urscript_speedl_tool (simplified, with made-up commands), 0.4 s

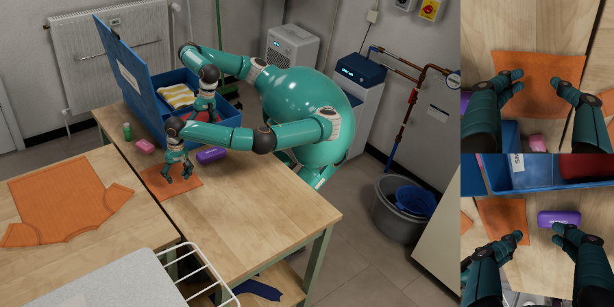R -76 966 1297, -15 99 -9, 83 17 53, 47, tips 0 -33 146, 12 32 147, -12 32 147. L -153 1069 1126, 0 100 0, -84 0 -54, 43, tips 0 30 146, 12 -30 147, -12 -30 147. Base. Camera 1925, 3 64 77, 100 -4 0

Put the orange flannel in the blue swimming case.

right: speedl(in_tool([0.000, 0.000, 0.000, 0.00, 0.00, 0.00]), a=5)
right: rq_move(160)
right: set_thumb([0.000, 0.000, 0.000])
right: set_index([0.000, 0.000, 0.000])
right: set_middle([0.000, 0.000, 0.000])
left: speedl(in_tool([-0.001, 0.004, 0.066, 0.00, -0.02, 0.00]), a=5)
left: rq_move(168)
left: set_thumb([0.000, 0.000, 0.000])
left: set_index([0.000, 0.000, 0.000])
left: set_middle([0.000, 0.000, 0.000])
set_base([0.000, 0.000, 0.000])
